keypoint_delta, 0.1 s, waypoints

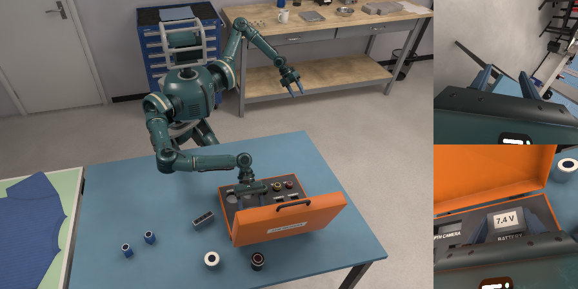R 116 983 646, 15 64 -75, -98 0 -20, 72. L 441 939 1405, 50 71 -50, 50 -70 -50, 60. Base. Camera 1857, -2 69 73, 100 3 0

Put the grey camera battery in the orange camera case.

R499506499491501498510501502 L500500500500502500499501501 B500500500
